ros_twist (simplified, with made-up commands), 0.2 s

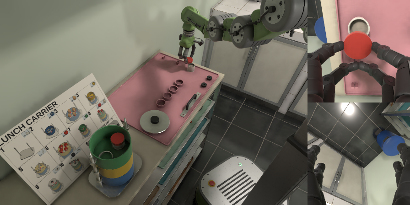R 409 -399 201, 0 0 -100, 42 91 0, 126, tips 18 -74 147, 18 74 147, -18 74 147, -18 -74 147. L 625 48 75, 0 0 -100, -41 91 0, 41, tips 18 27 146, 18 -31 146, -18 -5 140, -18 6 140. Base. Camera -222 790 859, 59 -37 -72, -53 -85 0

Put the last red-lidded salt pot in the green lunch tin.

right_twist: {linear: {x: 0.002, y: 0.000, z: -0.001}, angular: {x: 0.00, y: 0.00, z: 0.00}}
right_gripper: {position: 0.126}
right_thumb: {thumb_x: 0.000, thumb_y: 0.000, thumb_z: 0.000}
right_index: {index_x: 0.000, index_y: 0.000, index_z: 0.000}
right_middle: {middle_x: 0.000, middle_y: 0.000, middle_z: 0.000}
right_ring: {ring_x: 0.000, ring_y: 0.000, ring_z: 0.000}
left_twist: {linear: {x: -0.052, y: -0.021, z: -0.023}, angular: {x: 0.02, y: -0.05, z: 0.00}}
left_gripper: {position: 0.027}
left_thumb: {thumb_x: 0.000, thumb_y: 0.000, thumb_z: 0.000}
left_index: {index_x: 0.000, index_y: 0.000, index_z: 0.000}
left_middle: {middle_x: 0.000, middle_y: 0.000, middle_z: 0.000}
left_ring: {ring_x: 0.000, ring_y: 0.000, ring_z: 0.000}
cmd_vel: {linear: {x: 0.000, y: 0.000}, angular: {z: 0.00}}
